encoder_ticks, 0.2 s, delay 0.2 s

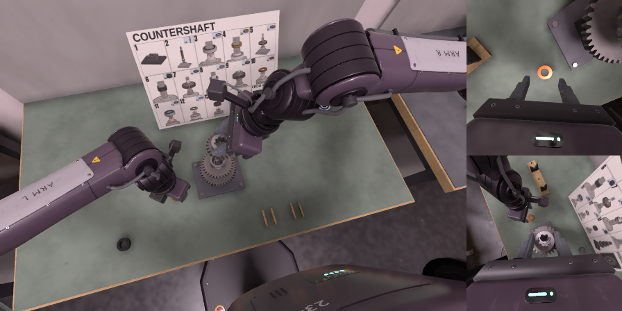R joints 94 30 -80 117 -70 -1 -71, 420 58 1120, 17 47 -87, 94 -34 0, 41. L joints 84 53 -104 116 -74 -12 -66, 390 203 912, 1 -1 -100, -62 -79 0, 59. Torso joints 800. Base. Camera 222 103 1577, 33 -13 -94, -26 -96 5
3115,2387,1132,3379,1250,2032,1236,41,3000,2650,865,3371,1210,1909,1295,59,800,0,0,2048

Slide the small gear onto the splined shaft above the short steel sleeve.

3104,2368,1123,3372,1259,2012,1238,1,2991,2641,862,3359,1213,1907,1293,59,801,0,0,2048
